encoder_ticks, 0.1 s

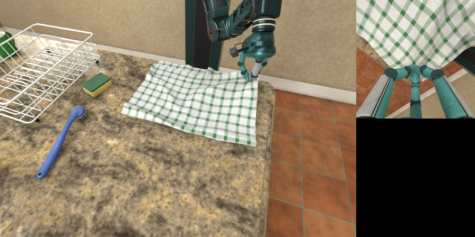R joints -44 30 112 -19 -105 -162, 428 288 70, 0 0 -100, -97 -26 0, 0, tips 0 -8 152, 2 1 150, -9 5 151. Torso joints 675. Camera 988 247 498, -57 -24 -79, -34 94 -4
1548,2386,3328,1833,853,205,0,0,-8,152,2,1,150,-9,5,151,675

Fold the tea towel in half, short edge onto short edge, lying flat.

1552,2396,3371,1830,840,194,35,0,21,132,-27,-16,121,22,-13,122,675
